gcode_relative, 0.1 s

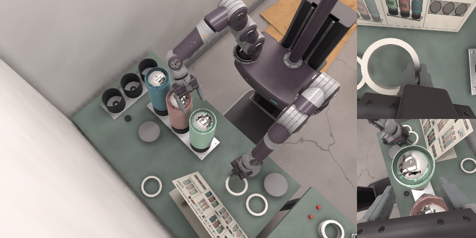R 470 -156 413, 11 55 -83, 98 -20 0, 88. L 508 160 90, 41 -11 -90, -27 -96 -1, 12. Base. Camera 830 188 1574, -22 -27 -94, -71 70 -4

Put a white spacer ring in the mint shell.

T1 G91 G1 X0.7 Y0.0 Z-0.4
T2 G91 G1 X-3.7 Y-8.3 Z17.2 A0.0 B0.0 C-1.5 S0.1
